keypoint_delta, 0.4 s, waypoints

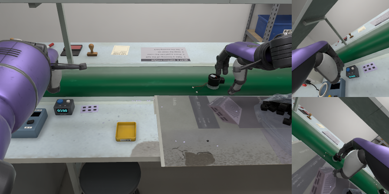R 346 505 856, -3 94 33, -15 -33 93, 82, tips 26 28 218, 42 136 220, 11 136 220, -17 70 116, -37 69 104. L -352 507 785, -10 96 28, 30 30 -91, 0, tips 37 -77 140, 30 -83 218, 11 -76 131, -17 -70 116, -39 -68 104. Camera 626, 1 57 82, 100 -1 0

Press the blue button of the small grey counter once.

R500500500499498504501501496t500500500i500499500m500500500r500500500l500500499 L499478502502501498502501498t500500500i499499501m500500500r500500500l500501501
